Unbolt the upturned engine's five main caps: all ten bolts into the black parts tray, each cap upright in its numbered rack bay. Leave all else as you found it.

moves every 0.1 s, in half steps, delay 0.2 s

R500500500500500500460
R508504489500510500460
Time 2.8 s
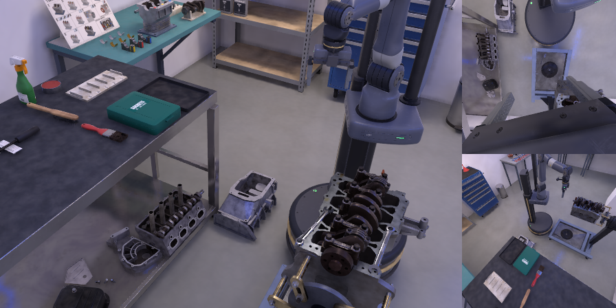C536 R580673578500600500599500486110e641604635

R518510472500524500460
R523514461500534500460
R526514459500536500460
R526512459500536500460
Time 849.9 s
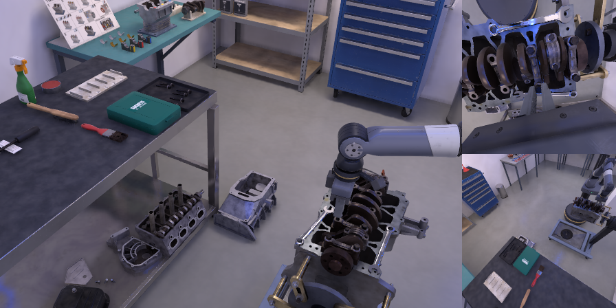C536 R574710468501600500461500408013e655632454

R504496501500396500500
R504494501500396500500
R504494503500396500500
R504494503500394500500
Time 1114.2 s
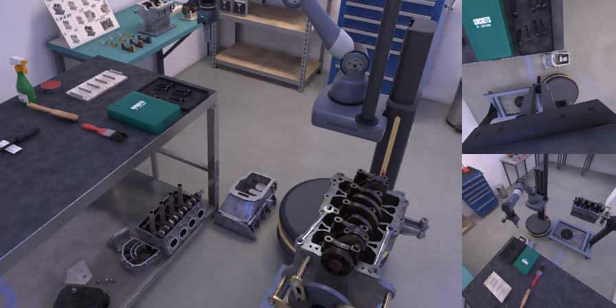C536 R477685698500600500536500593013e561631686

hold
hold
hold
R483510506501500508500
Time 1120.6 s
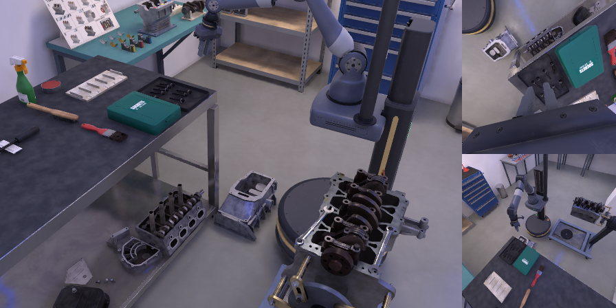C536 R475702698479598503418484445021e568624685

R558486486486590484500
R558486486488592484500
R556486485490590485500
R548488486494572487500
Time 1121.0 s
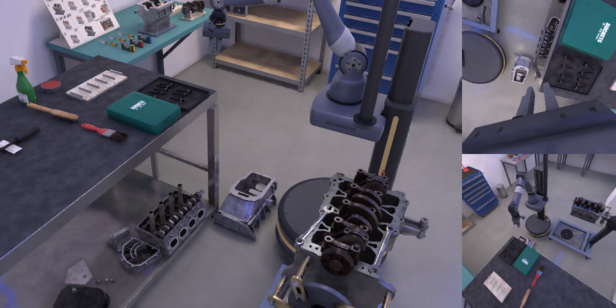C536 R488699694494600501402494519021e573620684

R538490491497552490500
R521494495499528494500
hold
hold
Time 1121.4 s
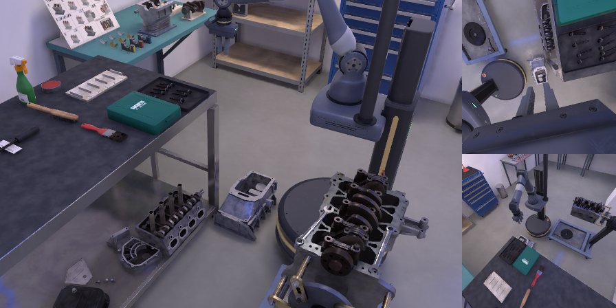C536 R494698692500600500413500549021e576618683

R502498502500500500500
hold
B496500500
B490500500
R506498499 B482500500
B474500499
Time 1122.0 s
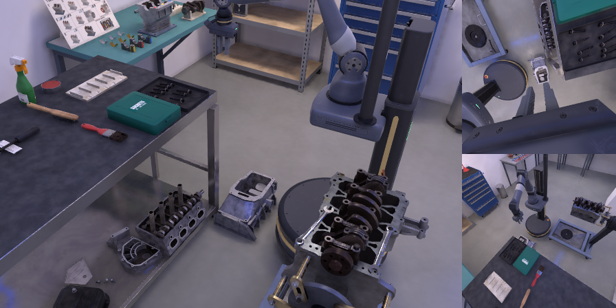C536 R495698692500600500413500549021e578618682

B467500499
B461500500
B454500500
B448500499
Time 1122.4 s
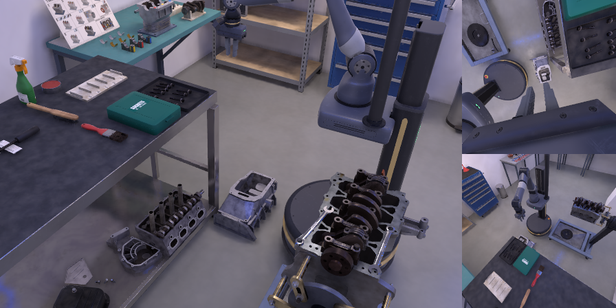C536 R506698687500600500413500549021e590618676

B444500499
B438500499
B434500499
B431500499
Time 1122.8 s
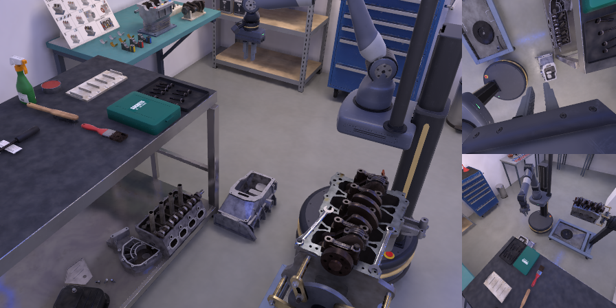C536 R527698677500600500413500549021e611618665

B430500499
B429500499
B427500499
B428500499
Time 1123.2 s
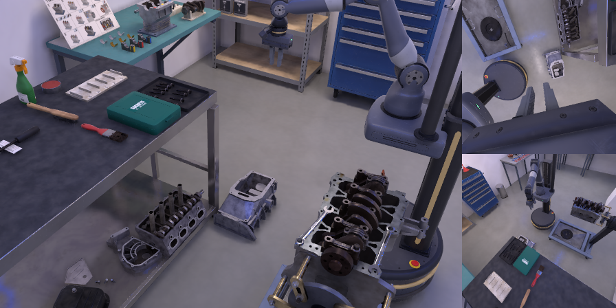C536 R553698664500600500413500550021e638618652

B429499499
B432499499
B434500499
B437500499
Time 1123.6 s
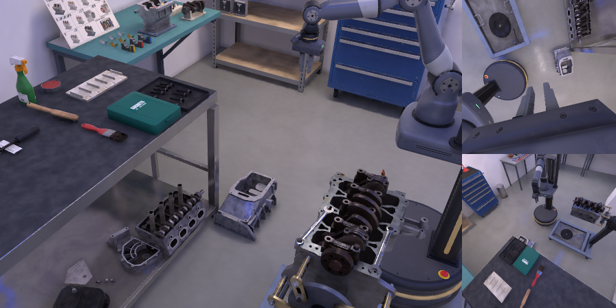C536 R581698650500600500413500550021e666618638

B441500499
B446500499
B452500499
B457500499
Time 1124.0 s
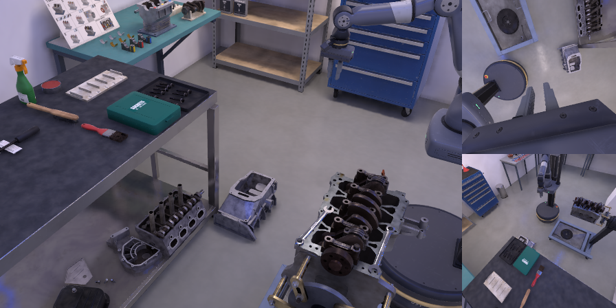C536 R605698639500600500414500550021e689618627

B464500500
B471500500
B477500500
B485500499
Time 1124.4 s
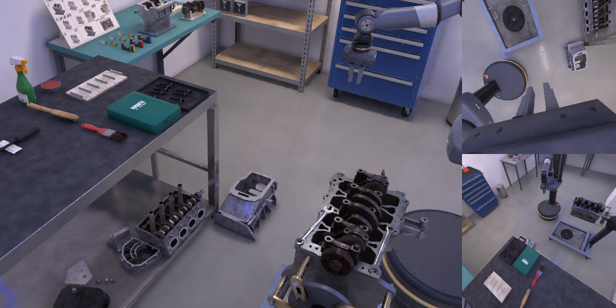C536 R622698630500600500414500550021e703618619

B493500500
B495503500
B491509500
B482518499
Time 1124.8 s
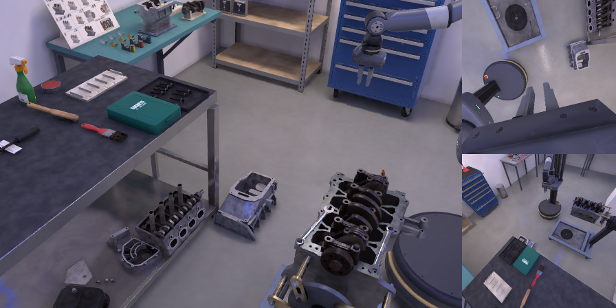C536 R626698628500600500414500550021e707618617

B473527500
B466534500
B461539499
B457544499
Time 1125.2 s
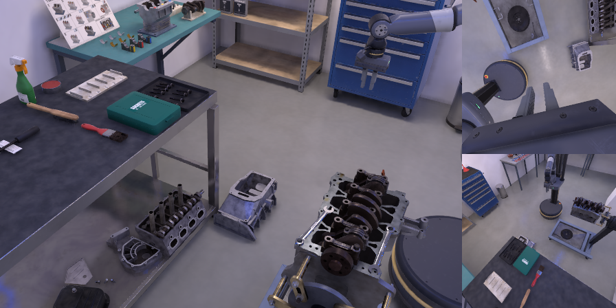C536 R630698617500600500414500550021e712618603

B455545500
B454546500
B455545499
B459542499
